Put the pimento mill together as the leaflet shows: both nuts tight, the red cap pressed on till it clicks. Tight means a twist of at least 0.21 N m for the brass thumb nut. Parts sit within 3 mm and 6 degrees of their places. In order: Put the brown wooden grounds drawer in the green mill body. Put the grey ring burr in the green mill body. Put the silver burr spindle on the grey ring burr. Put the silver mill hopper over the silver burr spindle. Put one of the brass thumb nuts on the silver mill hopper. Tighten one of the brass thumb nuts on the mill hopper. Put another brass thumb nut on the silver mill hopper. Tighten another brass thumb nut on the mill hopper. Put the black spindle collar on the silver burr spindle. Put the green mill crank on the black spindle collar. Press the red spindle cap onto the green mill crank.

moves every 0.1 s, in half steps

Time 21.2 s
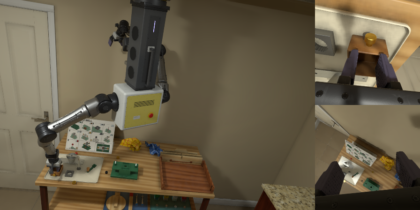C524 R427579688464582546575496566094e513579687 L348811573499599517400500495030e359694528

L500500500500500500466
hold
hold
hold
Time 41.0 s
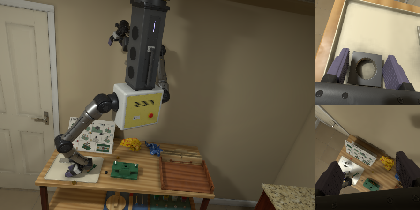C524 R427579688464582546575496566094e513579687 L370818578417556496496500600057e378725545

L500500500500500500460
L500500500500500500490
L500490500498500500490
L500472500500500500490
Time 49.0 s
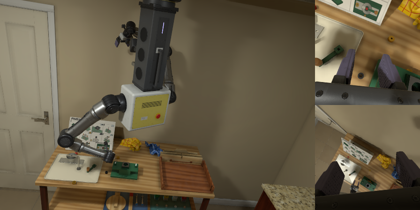C524 R440579688464582546575496566094e526579687 L437783600476557579596499530044e379716550

L384512490500476500500e462450475
L383514492500476502500e468452478
L383514492500476502500e471454478
L383514492500474500500e475456481
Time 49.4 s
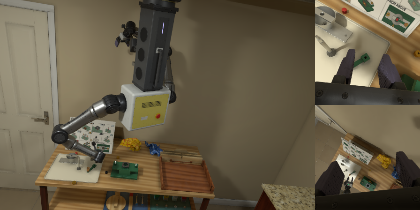C524 R440578688464582546575496566094e526579687 L413786598463557573589500545044e372706545

L388514489498476500500e479460484
L398512491498482500500
L412512494500486500500
L434508496
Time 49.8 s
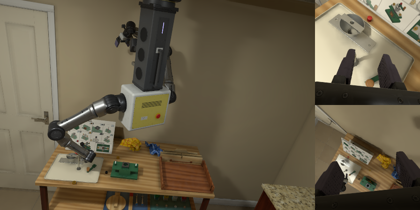C524 R440579688464582546575496566094e526578687 L392789596453557567582500557044e368698542

L458506496
L480502498
L494502499
hold
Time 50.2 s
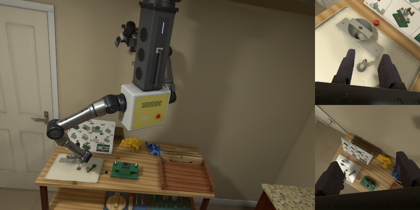C524 R440579688464582546575496566094e526578687 L386789595452557567581500558044e368696541

hold
L497526507
L491552515500502500500
L488568518
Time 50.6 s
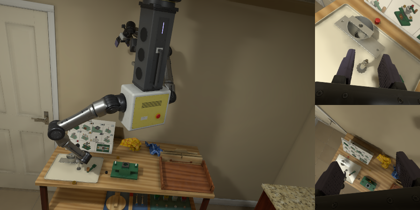C524 R440579688464582546575496566094e526578687 L385795597453557567582500558044e369700543

L489568514500502500500e518544536
L494558509498502500500
L497546506
L498536500
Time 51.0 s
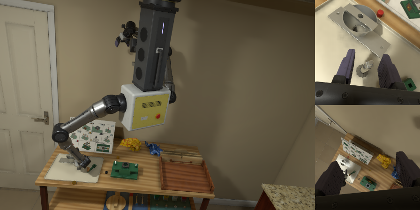C524 R440578688464582546575496566094e526579687 L384807599454557568582500557044e372708549

L500530500500500500500
L500518500
hold
hold
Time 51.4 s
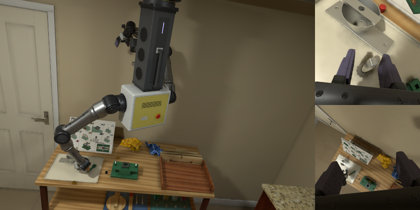C524 R440579688464582546575496566094e526579687 L384811599454557568582500557044e374711551

L500500500500500500460
L500500500500500500460
L500500500500500500460
L500498500500500500460
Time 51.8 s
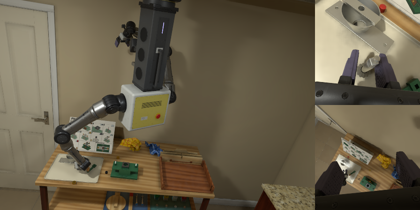C524 R440579688464582546575496566094e526579687 L384811599454557568582500557028e374711551

hold
L500500500
hold
hold
L500498500
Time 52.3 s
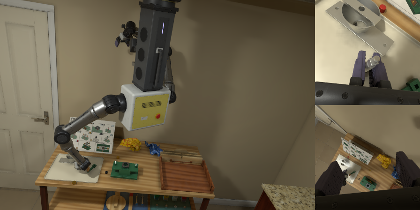C524 R440579688464582546575496566094e526579687 L384811599454557568582500557012e374710551

L500480500
L500458500
L498452500
L498460500
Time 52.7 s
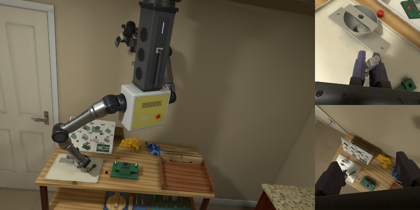C524 R440579688464582546575496566094e526579687 L384804599454558567582500557012e372706548

L500476500
hold
hold
hold
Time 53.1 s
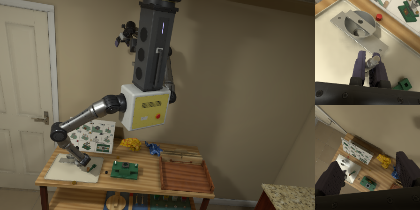C524 R440579688464582546575496566094e526579687 L384801599454557568582500557012e370704547

L526490501500502500500
L557478502500506500500e501502504
L587468504500518500500
L599462506500528500500
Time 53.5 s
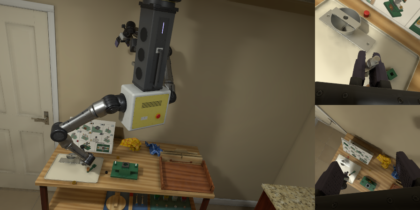C524 R440578688464582546575496566094e526579687 L396796600460557571587500549012e371704547

L607458504500534500500
L611456505500538500500
L611456505500540500500e502506511
L611458505502540498500e503510517
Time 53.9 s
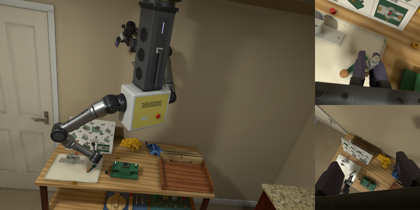C524 R440579688464582546575496566094e526579687 L419787601479558579597500525012e371705547

L611458506502538498500e509514506
L613460505500538500500e513518494
L613460503500538500500
L613464503500540500500
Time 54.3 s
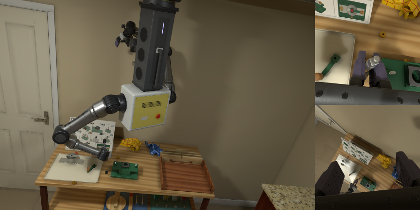C524 R440579688464582546575496566094e526579687 L442779602502558582600500498012e374709548

L616468501500540498500e523532519
L616476501500538498500e530540516
L618488502500538500500e538548525
L615500503500536500500e543552541
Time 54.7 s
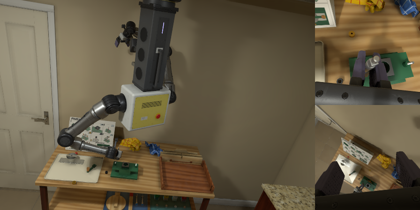C524 R440579688464582546575496566094e526579687 L466775603524558578596500471012e380717552

L604514501500530500500e547552543
L584528499500520500500e548546537
L551534499
L522530500
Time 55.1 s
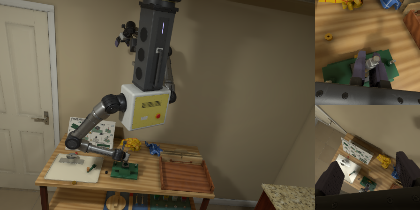C524 R440578688464582546575496566094e526578687 L481781603533557575592500460012e389726560

L504518499
hold
L498500502500502500500
L498500500
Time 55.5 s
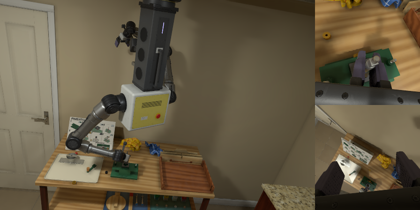C524 R440579688464582546575496566094e526578687 L481783603533558575591500459012e390727560

hold
hold
hold
L500510500500502500500
L500522500500504498500
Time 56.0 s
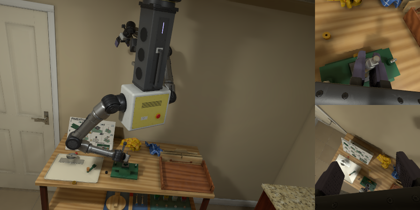C524 R440579688464582546575496566094e526578687 L481783603534558574591500459012e390727560

L502524500
L502520500500502500500
L502518500
L500520500
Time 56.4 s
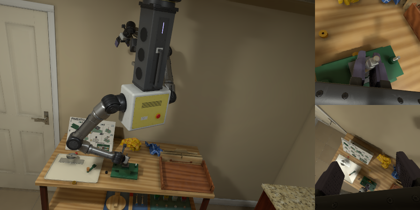C524 R440579688464582546575496566094e526578687 L482788603536557574590500457012e391728561

L500520500
L500518500
L498512500
hold
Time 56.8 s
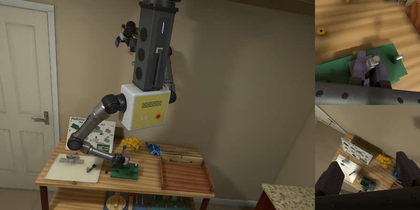C524 R440579688464582546575496566094e526578687 L482792603536557574590500457012e392729561

hold
L500500500500500500514
L500500500500500500511
hold
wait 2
